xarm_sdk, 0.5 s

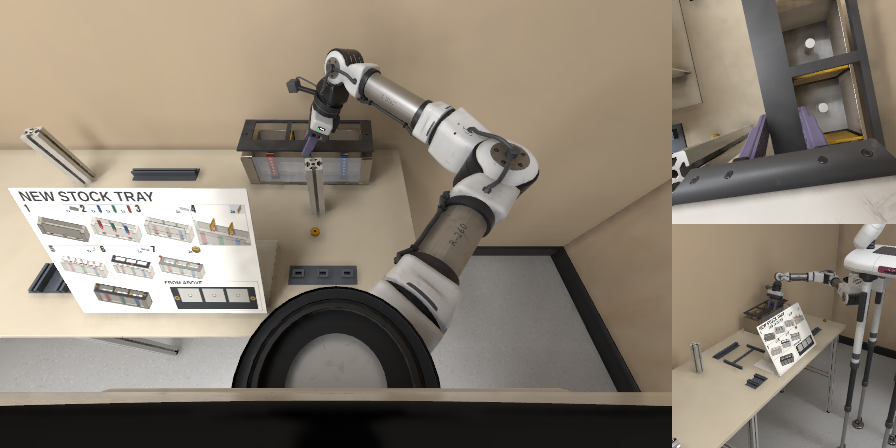R 798 78 137, 0 42 -91, 100 -1 0, 41. Base. Head 0 57. Camera 240 0 613, 54 0 -84, 0 -100 0
arm.set_servo_cartesian([798.2, 78.3, 136.7, -179.9, -25.1, 89.5])
arm.set_gripper_position(314)
base.move(0.0, 0.0, 0.0)
head.move(0.0, 57.3)

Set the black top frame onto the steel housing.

arm.set_servo_cartesian([798.3, 77.8, 129.6, -180.3, -25.1, 89.7])
arm.set_gripper_position(5)
